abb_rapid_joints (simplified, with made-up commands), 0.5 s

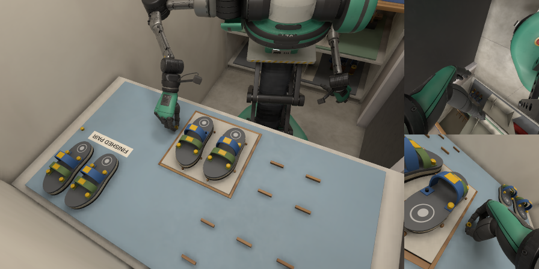R joints 110 100 -113 128 51 -51 56, 449 -377 867, 6 6 -100, 98 -22 5, 2, tips 15 35 124, 16 59 125, 7 44 68, -10 40 60, -21 40 54. L joints -51 -2 4 135 -19 -101 43, 11 275 653, -77 -19 -61, -25 -78 57, 96, tips 15 12 123, 21 -106 124, 4 -106 125, -13 -107 122, -28 -104 102. Torso joints 211. Base. Camera 968 -100 1596, -55 -19 -81, -18 98 -10
T_ROB_R: MoveAbsJ [109.7,99.9,-113.0,128.0,51.3,-51.1,55.7], v10, fine, tool0;
T_ROB_R: g_MoveTo 1.9;
T_ROB_R: Set_thumb [15.3,34.6,124.2];
T_ROB_R: Set_index [15.8,58.6,124.9];
T_ROB_R: Set_middle [6.7,44.3,67.8];
T_ROB_R: Set_ring [-9.7,40.0,59.6];
T_ROB_R: Set_little [-21.1,39.6,54.0];
T_ROB_L: MoveAbsJ [-50.7,-2.3,4.4,134.6,-18.6,-101.2,42.5], v10, fine, tool0;
T_ROB_L: g_MoveTo 96.0;
T_ROB_L: Set_thumb [15.1,12.0,123.1];
T_ROB_L: Set_index [21.1,-105.7,124.2];
T_ROB_L: Set_middle [4.0,-106.2,125.3];
T_ROB_L: Set_ring [-12.5,-106.9,121.5];
T_ROB_L: Set_little [-28.1,-104.4,102.2];
Set_torso [211.3];
Set_base [0.0,0.0,0.0];

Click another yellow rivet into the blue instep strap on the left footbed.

T_ROB_R: MoveAbsJ [109.9,100.1,-112.3,128.2,52.0,-51.7,55.0], v10, fine, tool0;
T_ROB_R: g_MoveTo 0.0;
T_ROB_R: Set_thumb [16.3,40.3,122.3];
T_ROB_R: Set_index [16.7,53.0,123.1];
T_ROB_R: Set_middle [6.7,44.4,64.1];
T_ROB_R: Set_ring [-10.6,41.9,57.7];
T_ROB_R: Set_little [-20.8,41.0,52.6];
Set_base [-0.1,0.1,0.0];
